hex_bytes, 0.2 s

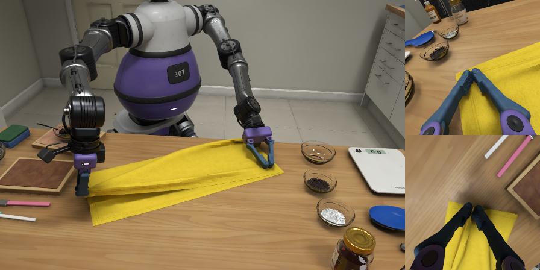R -281 535 603, -19 98 -7, -37 0 93, 2. L 211 588 791, 24 42 -88, -97 1 -26, 0. Camera 1356, 1 53 85, 100 -2 0

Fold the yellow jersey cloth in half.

7F181E785800800800F18800801800800800800FFF
